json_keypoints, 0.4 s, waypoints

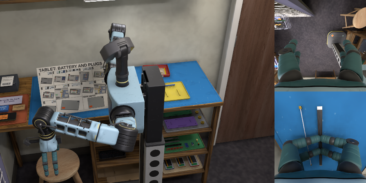R 35 -667 846, 0 0 -100, -2 100 0, 0, tips 19 -6 108, 19 7 108, -19 7 108, -19 -6 108. L 387 409 1190, 0 0 -100, 0 -100 0, 112, tips 19 66 131, 19 -66 131, -19 -66 131, -19 66 131. Base. Camera 207 1409 2227, -13 -80 -59, -99 16 1
{"right": {"points": [35.9, -666.4, 965.7, 35.6, -676.8, 845.8, 35.1, -656.8, 845.7], "thumb": [18.6, -6.5, 108.5], "index": [18.6, 6.5, 108.4], "middle": [-18.6, 6.9, 108.2], "ring": [-18.6, -6.2, 108.4]}, "left": {"points": [387.1, 408.9, 1309.5, 386.9, 343.0, 1189.6, 386.9, 474.7, 1189.5], "thumb": [18.6, 66.1, 131.1], "index": [18.6, -66.1, 131.0], "middle": [-18.6, -66.1, 131.0], "ring": [-18.6, 66.1, 131.0]}, "base": [0.0, 0.0, 0.000]}

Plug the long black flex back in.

{"right": {"points": [36.3, -666.2, 972.4, 35.9, -676.6, 852.5, 35.4, -656.6, 852.4], "thumb": [18.6, -4.0, 107.0], "index": [18.6, 2.3, 106.0], "middle": [-18.6, 2.3, 104.9], "ring": [-18.6, -2.0, 105.9]}, "left": {"points": [387.0, 408.5, 1309.7, 386.9, 342.5, 1189.8, 386.9, 474.2, 1189.7]}, "base": [0.1, -0.2, 0.000]}
